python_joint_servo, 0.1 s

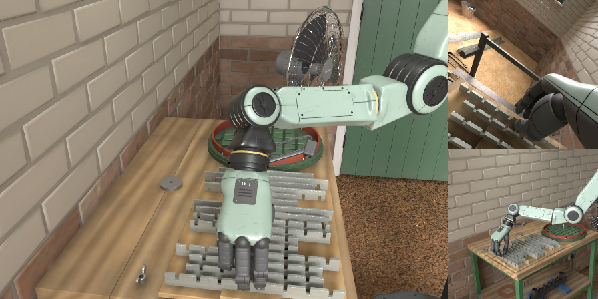R joints -13 27 69 32 -76 -60, 652 246 47, 0 0 -100, 33 94 0, 11, tips 19 41 149, 31 71 150, 8 71 149, -13 48 80. Torso joints 768. Base. Camera 776 733 514, -14 -88 -44, -99 16 -1
arm.servo_j([-0.222, 0.474, 1.203, 0.552, -1.333, -1.049])
arm.gripper.move(0.011)
arm.move_thumb(0.019, 0.041, 0.149)
arm.move_index(0.031, 0.071, 0.150)
arm.move_middle(0.008, 0.071, 0.149)
arm.move_ring(-0.013, 0.048, 0.080)
torso.move(0.768)
base.move(0.000, 0.000, 0.000)

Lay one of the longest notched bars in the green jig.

arm.servo_j([-0.224, 0.479, 1.189, 0.552, -1.323, -1.052])
arm.move_middle(0.008, 0.071, 0.150)
